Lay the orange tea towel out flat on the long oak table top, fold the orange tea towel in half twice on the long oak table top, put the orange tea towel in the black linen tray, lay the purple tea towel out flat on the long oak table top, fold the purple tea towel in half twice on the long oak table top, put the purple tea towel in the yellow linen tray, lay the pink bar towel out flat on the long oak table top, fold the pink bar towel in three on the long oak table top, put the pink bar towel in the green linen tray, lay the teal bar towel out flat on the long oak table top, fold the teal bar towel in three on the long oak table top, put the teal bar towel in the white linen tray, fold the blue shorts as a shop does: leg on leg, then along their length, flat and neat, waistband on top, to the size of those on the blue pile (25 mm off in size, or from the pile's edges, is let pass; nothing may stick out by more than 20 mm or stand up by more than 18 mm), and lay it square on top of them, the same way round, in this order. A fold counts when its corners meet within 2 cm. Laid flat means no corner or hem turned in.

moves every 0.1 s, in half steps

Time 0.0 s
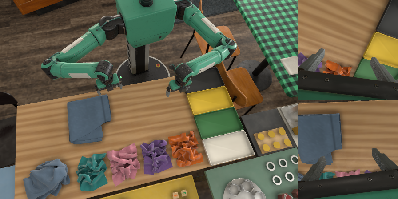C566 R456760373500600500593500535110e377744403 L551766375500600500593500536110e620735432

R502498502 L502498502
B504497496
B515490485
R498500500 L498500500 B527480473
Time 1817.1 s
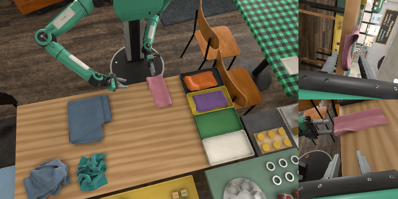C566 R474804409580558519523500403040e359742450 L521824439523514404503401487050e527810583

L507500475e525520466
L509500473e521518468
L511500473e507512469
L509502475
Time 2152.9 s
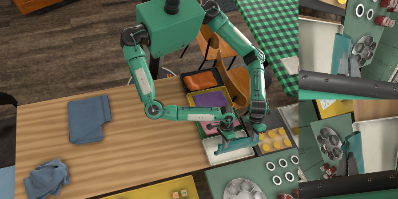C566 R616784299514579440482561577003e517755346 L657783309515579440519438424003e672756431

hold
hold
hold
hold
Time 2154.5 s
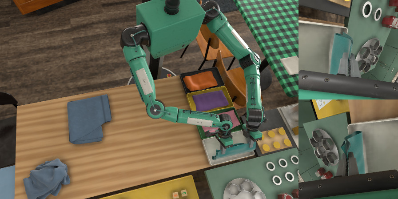C566 R617800294514579440482561577003e518759348 L659799303515579440519438424003e667761428

R495522506 L496524504
R495520514498500498500 L493522513
R494516523496500498500 L491516525496500500500
R491514531494500499500 L491512531
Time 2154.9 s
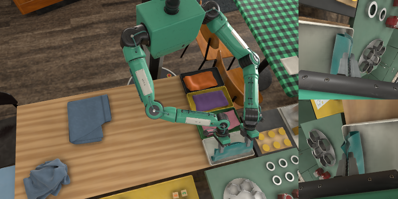C566 R616804297515578439482563576003e517762349 L658804306515578439519437425003e668763430

R491516533 L493514533496502500500
R491518529496500500500 L493516529496502500500
R489522525 L495520528
R490522523 L493520525498500498500
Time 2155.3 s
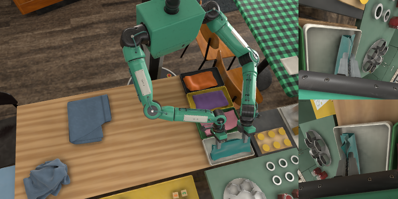C566 R615809303515576437482565574003e514767350 L657808312514576437518435426003e670767437

R492520521498500498500 L493520525
R492520519 L494520522498500500500
R492520517498500500500 L494520518498500500500
R495518514498500500500 L495520514
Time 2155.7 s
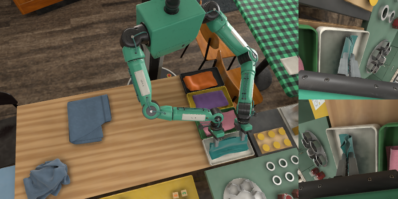C566 R614813307516575436483566573003e512770351 L656813316515575436517434427003e671770441

R494520516498500500500 L495518514498500500500
R494524518498500500500 L494522516
R494526516 L496526516498500498500
R495516510 L497516510
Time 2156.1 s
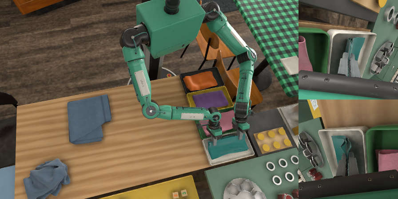C566 R613819310516574435483567572003e512773353 L655818319515574435517433428003e671772444

hold
L498498500
hold
hold
hold
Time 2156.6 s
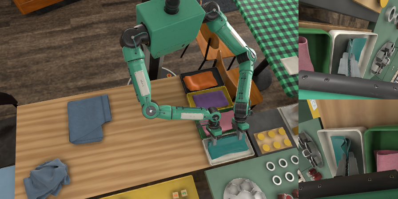C566 R613819310516574435483567572003e511773353 L655819319515574435517433428003e671773445

R498500502496500500514 L498496504496500500515
R498500504492500497510 L498496504492500499509
hold
hold
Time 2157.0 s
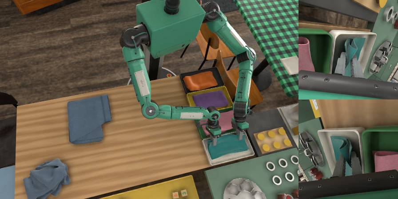C566 R613819310517572433483569570013e511774353 L655818319516572432517431430012e671774446

R498496502 L498498502
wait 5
R498496502 L498498502
hold
hold
hold
hold
